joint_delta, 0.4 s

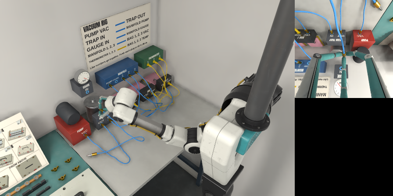R joints 23 -6 -34 97 -20 -83 -25, 688 -15 199, 72 -4 -69, 39 85 36, 11, tips 0 -13 199, 12 7 200, -8 5 199. Torso joints 532. Base. Camera -149 555 1101, 51 -57 -64, -74 -67 0

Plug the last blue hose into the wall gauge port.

R575497532426539517489489t500506498i494492497m502500499
